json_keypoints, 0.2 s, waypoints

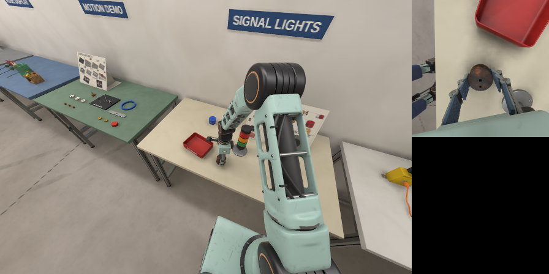R 443 247 34, 0 0 -100, 92 38 0, 57. Base. Camera -7 165 761, 60 25 -76, 38 -93 0
{"arm": {"points": [443.1, 246.7, 153.9, 407.5, 232.1, 34.0, 478.3, 261.5, 33.8]}, "base": [0.0, 0.0, 0.000]}

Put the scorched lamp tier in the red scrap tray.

{"arm": {"points": [445.5, 256.2, 185.9, 414.6, 242.9, 65.9, 476.9, 268.2, 65.9]}, "base": [-0.1, 0.4, 0.000]}
